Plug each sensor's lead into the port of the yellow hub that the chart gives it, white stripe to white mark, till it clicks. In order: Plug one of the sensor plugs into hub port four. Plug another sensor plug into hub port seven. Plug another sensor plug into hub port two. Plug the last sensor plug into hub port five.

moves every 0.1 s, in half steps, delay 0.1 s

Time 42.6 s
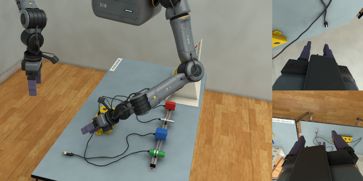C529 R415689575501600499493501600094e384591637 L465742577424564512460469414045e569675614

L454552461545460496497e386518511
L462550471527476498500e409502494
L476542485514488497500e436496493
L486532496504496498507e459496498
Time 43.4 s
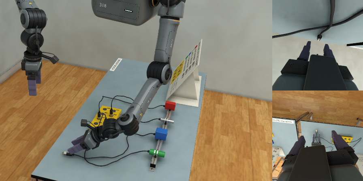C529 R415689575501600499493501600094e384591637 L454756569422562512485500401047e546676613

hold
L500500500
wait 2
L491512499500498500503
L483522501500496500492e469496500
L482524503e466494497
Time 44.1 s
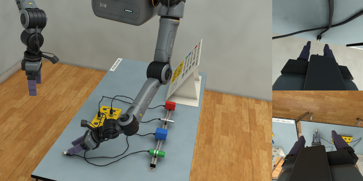C529 R415689575502600499493501600094e384591637 L453758569423562511486500401047e543676613

L486524503500498500489e473492490
L494520498e481492485
L496514500
hold
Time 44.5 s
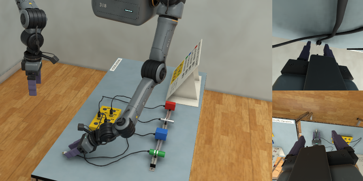C529 R415689575501600499493501600094e384591637 L450762569422562510487500401047e538674611

hold
hold
L501500498500500500464
hold
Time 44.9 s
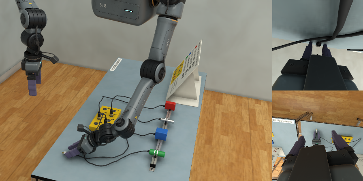C529 R415689575501600499493501600094e384591637 L450763570422562510487500401029e538674611

hold
hold
hold
hold
L502480501
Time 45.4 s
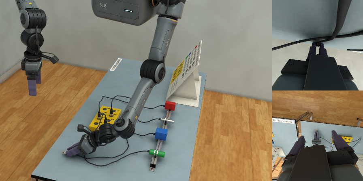C529 R415689575501600499493501600094e384591637 L450763569422562510487500401015e538674611

L504456505
L513440513496506500500e535530557
L519430522486514500500e540528561
L526424538467528503500e556522557
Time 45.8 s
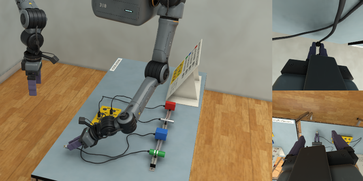C529 R415689575502600499493501600094e384591637 L452750572423563510483495402015e546680622

L532424551450542504500
L532436561441554503500
L532448565437558503500
L532458570436560504500
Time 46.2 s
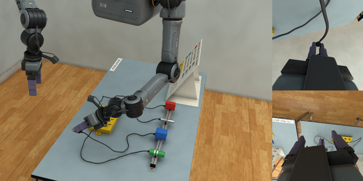C529 R415689575502600499493501600094e384591637 L460736584426566510450456425015e561682631

L533466575437562505500
L532472577438562504500
L534476576438562504500
L535480579438562504500
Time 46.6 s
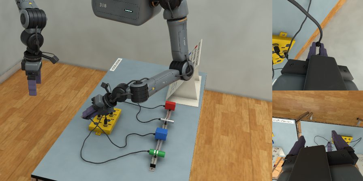C529 R415689575502600499493501600094e384591637 L467730601430570512429431483015e577680636

L537482580440564505500
L537486580440564505500
L537490580440564505500
L536496582442564506500
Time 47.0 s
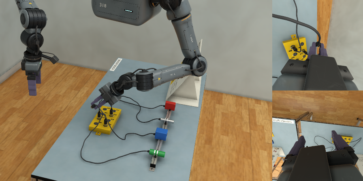C529 R415689575502600499493501600094e384591637 L476727618433574512439437549015e592674640

L533500582444566507500
L531510581443566504500
L528518582443566504500
L526524583445566505500
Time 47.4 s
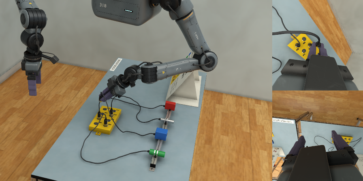C529 R415689575502600499493501600094e384591637 L482728636437576512478467592015e602668643

L526528583449564506500
L521542582460552503500
L516558576473536502500
L503562559486518503500
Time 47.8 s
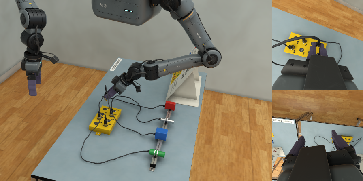C529 R415689575502600499493501600094e384591637 L487737654440579513517496599015e606666649

L496560536494506501500
L494550517
L494538506
L497520501
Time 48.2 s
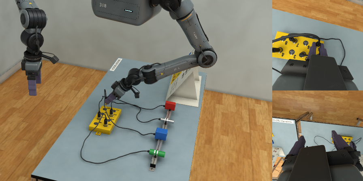C529 R415689575501600499493501600094e384591637 L485749659440579513519499598015e602669653

L500506500
hold
L500500500
hold
L498504499498500499500
L498510499
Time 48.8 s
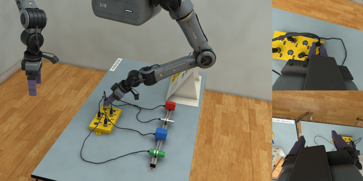C529 R415689575501600499493501600094e384591637 L485750659440579512519499598015e601669653

L498512499497500501500
L498510499
hold
hold
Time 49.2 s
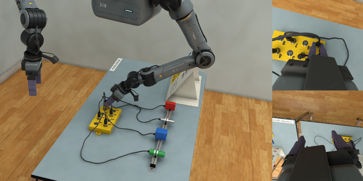C529 R415689575501600499493501600094e384591637 L485752659440579511519501598015e600670653

hold
L500502500
L500506500
L500508500
L501510498
L499512497
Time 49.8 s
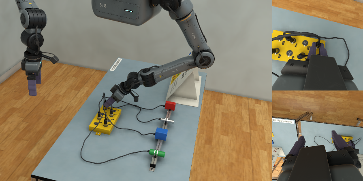C529 R415689575501600499493501600094e384591637 L485753659440579511519501598015e600670653

L499512497
L499514497
L499516497
L499518497
